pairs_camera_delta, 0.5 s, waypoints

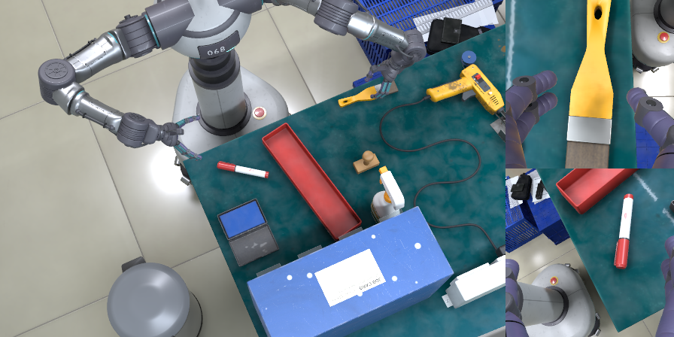R -136 -74 1840, 80 9 59, 1 99 -16, 83, tips 0 -50 96, 8 49 97, -8 49 97. L 313 -212 1997, -46 51 72, -31 -86 41, 42, tips 0 29 97, 8 -25 97, -8 -25 97. Camera 2627, -5 -33 -94

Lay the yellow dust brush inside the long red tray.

R: position x=+0 y=+0 z=+0 | L: position x=+1 y=+3 z=+5 rotation rx=+0.2 ry=+0.5 rz=+0.4 grip=+2 thumb thumb_x=+0 thumb_y=+0 thumb_z=-1 index index_x=+0 index_y=-2 index_z=+0 middle middle_x=+0 middle_y=-2 middle_z=+0
